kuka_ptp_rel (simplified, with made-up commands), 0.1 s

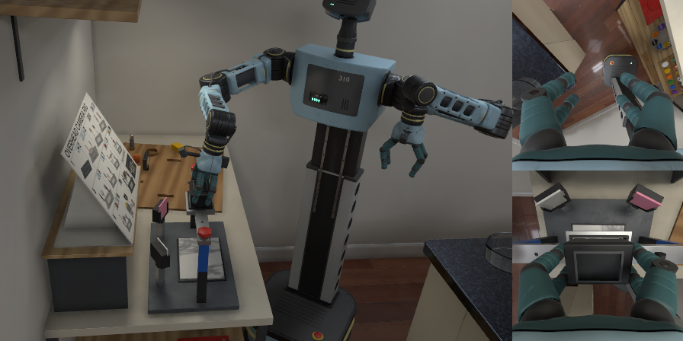R joints 77 25 -76 67 -116 93 1, 608 -192 263, 13 -17 -98, -79 -61 0, 78, tips 19 -45 131, 19 49 132, -19 48 131, -19 -46 131. L joints 82 79 -61 127 -78 107 -41, 361 301 399, 0 0 -100, 0 -100 0, 60, tips 19 38 131, 19 -38 131, -19 -37 131, -19 38 131. Torso joints 833. Base. Camera 1647 449 978, -81 -37 -46, -45 89 9

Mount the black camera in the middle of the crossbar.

R: PTP_REL {A1 0.00, A2 -0.05, A3 -0.01, A4 -0.13, A5 0.00, A6 -0.03, A7 -0.06}
R: GRIP(56.1)
R: SET_thumb({thumb_x 0.0, thumb_y -17.0, thumb_z 1.0})
R: SET_index({index_x 0.0, index_y 30.0, index_z 2.0})
R: SET_middle({middle_x 0.0, middle_y 30.0, middle_z 2.0})
R: SET_ring({ring_x 0.0, ring_y -27.0, ring_z 3.0})
L: PTP_REL {A1 0.00, A2 -0.07, A3 -0.02, A4 -0.06, A5 -0.03, A6 0.01, A7 0.00}
L: GRIP(60.3)
